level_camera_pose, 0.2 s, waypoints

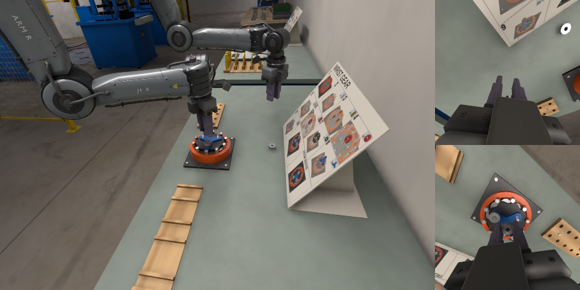R -70 401 641, 1 100 0, -58 0 81, 24. L 196 386 830, 0 100 1, -82 0 -57, 24. Base. Camera 506, -4 59 80, 100 7 0
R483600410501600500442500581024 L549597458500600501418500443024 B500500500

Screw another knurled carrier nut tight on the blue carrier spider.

R479600414501600500422500562000
